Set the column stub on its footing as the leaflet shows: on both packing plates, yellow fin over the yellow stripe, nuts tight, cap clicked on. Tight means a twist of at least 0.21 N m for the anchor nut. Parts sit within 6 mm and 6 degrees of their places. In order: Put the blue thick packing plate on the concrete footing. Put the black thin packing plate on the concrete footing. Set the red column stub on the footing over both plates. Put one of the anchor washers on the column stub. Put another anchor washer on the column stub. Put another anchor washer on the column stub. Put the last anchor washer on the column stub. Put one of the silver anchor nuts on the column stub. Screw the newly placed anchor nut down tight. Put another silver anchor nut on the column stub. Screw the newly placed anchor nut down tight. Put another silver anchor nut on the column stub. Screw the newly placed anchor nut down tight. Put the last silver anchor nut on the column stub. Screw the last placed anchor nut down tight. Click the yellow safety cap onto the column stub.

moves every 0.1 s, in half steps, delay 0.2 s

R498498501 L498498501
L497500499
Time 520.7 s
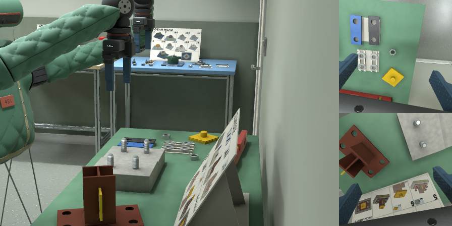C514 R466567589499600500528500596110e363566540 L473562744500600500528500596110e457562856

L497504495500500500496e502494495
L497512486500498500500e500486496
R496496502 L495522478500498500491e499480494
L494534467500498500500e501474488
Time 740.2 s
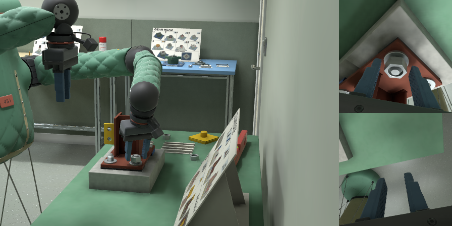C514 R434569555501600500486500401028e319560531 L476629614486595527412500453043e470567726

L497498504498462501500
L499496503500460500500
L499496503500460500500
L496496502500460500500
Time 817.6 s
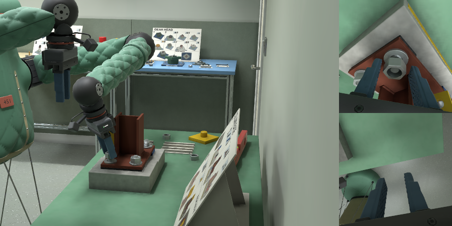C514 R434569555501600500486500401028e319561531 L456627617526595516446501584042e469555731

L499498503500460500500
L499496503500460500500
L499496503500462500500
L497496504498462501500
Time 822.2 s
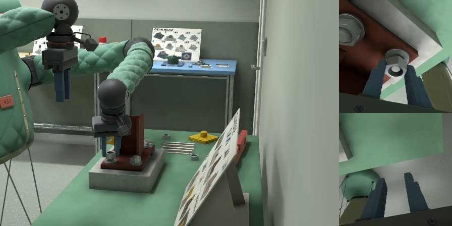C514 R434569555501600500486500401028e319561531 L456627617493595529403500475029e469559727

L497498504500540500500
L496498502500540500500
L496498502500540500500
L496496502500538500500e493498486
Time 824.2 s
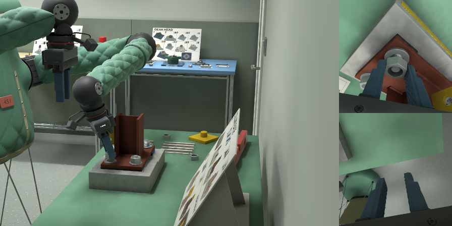C514 R434569555501600500486500401028e319561531 L457628616530595509468501595029e471556734

hold
hold
L497496504500500500500
hold
hold
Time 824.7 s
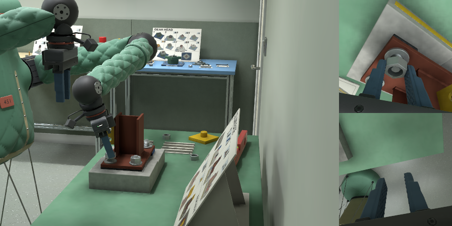C514 R434569555501600500486500401028e319561531 L456628616531595506477501597029e471556735

hold
L499498503500500500500
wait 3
L499498503500500500515
L499498503500500500513
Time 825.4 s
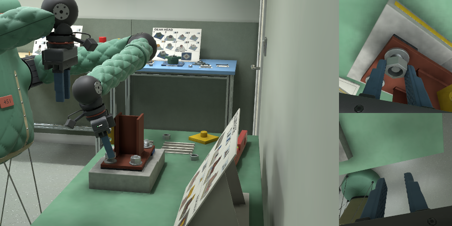C514 R434569555501600500486500401028e319561531 L456628616531595506478501598029e471556735

hold
hold
hold
L496496505500488500500
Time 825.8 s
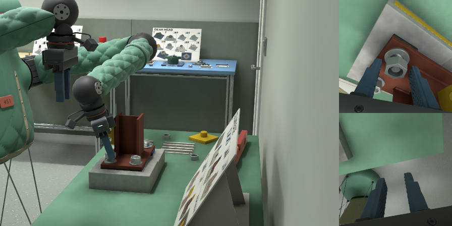C514 R434569555501600500486500401028e320561531 L457628616531595506478501598042e471556735

L493496504500472500500
L495496503500462500500
L496496502500460500500
L499496503500460500500
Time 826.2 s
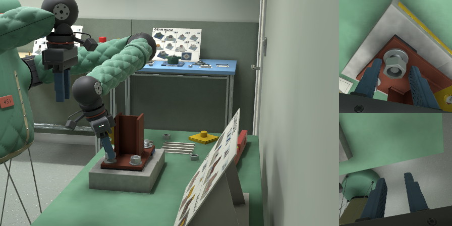C514 R434569555501600500486500401028e319561531 L456628617529595510465501594042e471556734

L499496503500460500500
L499496503500460500500
L497496504500462500500
L497496504498460501500
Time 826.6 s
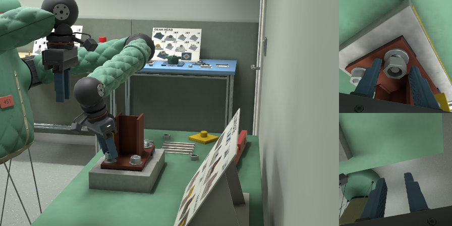C514 R434569555501600500486500401028e320561531 L456628617525595519439500579042e469556730

L497498504498460501500
L497498504500462500500
L497496504500462500500
L499496503500460500500
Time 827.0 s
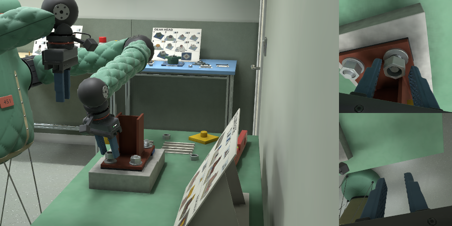C514 R434569555501600500486500401028e320561531 L456628617518595525418500557042e469557728

L499496503500460500500
L496498502500460500500
L498496501500460500500
L499496503500462500500
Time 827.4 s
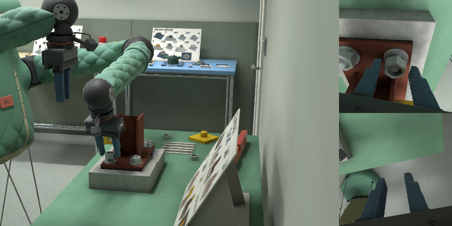C514 R434569555501600500486500401028e319561531 L456628617510595529405500531042e468558726

L499496503499462498500
L499496503499460498500
L497496504498460501500
L497498504498462501500
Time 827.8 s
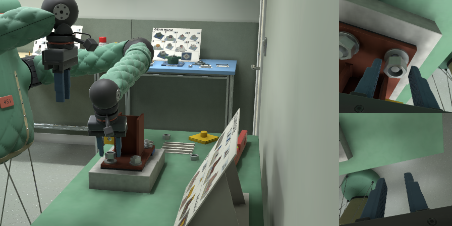C514 R434569555501600500486500401028e319561531 L456627617501595531400501501042e468559726

L499498503500460500500e498508492
L499498503500460500500
L499496503500460500500
L497498504500460500500
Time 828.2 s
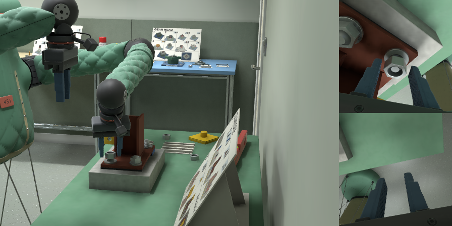C514 R434569555501600500486500401028e319561531 L456628617492595529404501472042e469560727

L499498503498460501500
L499498503498460501500
L497496504500462500500
L496496502500472500500
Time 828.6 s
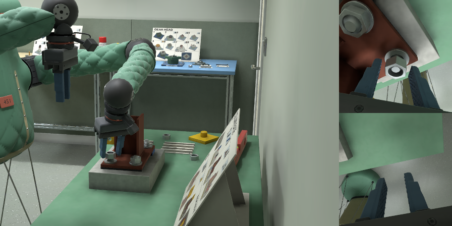C514 R434569555501600500486500401028e319561531 L456628618483595525417500444042e470560730

hold
hold
L499498503500500500496
L497498504500498500500
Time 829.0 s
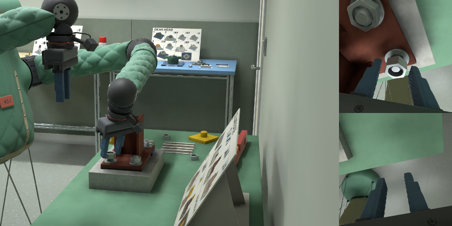C514 R434569555501600500486500401028e319561531 L456628618479595522427500432042e471560732

L497498504
hold
L499498503500500500496
hold
L499498503500500500496
